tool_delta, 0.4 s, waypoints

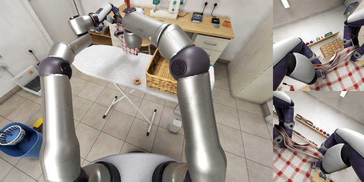R -1 274 712, 7 60 80, 12 -80 59, 0, tips 18 42 138, 23 60 139, 5 57 140, -12 53 134. L -98 272 749, 62 59 52, -33 80 -50, 0, tips 18 -40 138, 23 -57 139, 5 -55 138, -12 -54 134. Camera 1436, 0 79 61, 100 0 0

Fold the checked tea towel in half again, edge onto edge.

R500500500500500500500t504545475i498472486m500482490r500500500 L500500500500500500501t504456477i498529486m500513492r501501499
